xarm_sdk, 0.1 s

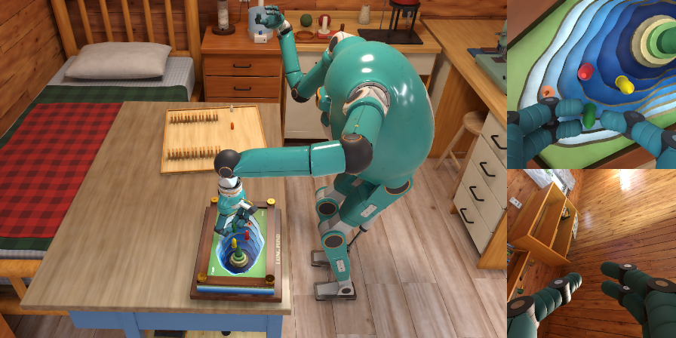R 381 -382 1188, 40 73 56, -88 12 47, 20, tips 0 -20 145, 12 18 147, -12 18 147. L 451 531 890, -3 -2 -100, 62 79 -3, 15, tips 0 17 129, 12 -16 131, -12 -16 130. Base. Camera 375 1360 1765, 2 -78 -62, -100 -3 0
right.set_servo_cartesian([380.9, -381.7, 1187.8, 40.1, 43.4, 112.2])
right.set_gripper_position(138)
right.move_thumb(0.0, -19.5, 145.0)
right.move_index(11.5, 18.1, 146.6)
right.move_middle(-11.5, 17.9, 146.6)
left.set_servo_cartesian([451.2, 530.9, 890.4, -178.0, -0.5, 141.8])
left.set_gripper_position(104)
left.move_thumb(0.0, 16.8, 129.4)
left.move_index(11.5, -15.6, 130.5)
left.move_middle(-11.5, -16.0, 130.3)
base.move(0.0, 0.0, 0.0)

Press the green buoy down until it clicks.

right.set_servo_cartesian([381.0, -381.6, 1187.7, 40.1, 43.4, 112.2])
right.set_gripper_position(140)
right.move_index(11.5, 18.2, 146.5)
right.move_middle(-11.5, 18.4, 146.5)
left.set_servo_cartesian([450.5, 528.9, 907.5, -178.6, -0.2, 141.8])
left.set_gripper_position(103)
left.move_thumb(0.0, 16.7, 129.8)
left.move_index(11.5, -15.8, 130.3)
left.move_middle(-11.5, -15.7, 130.5)
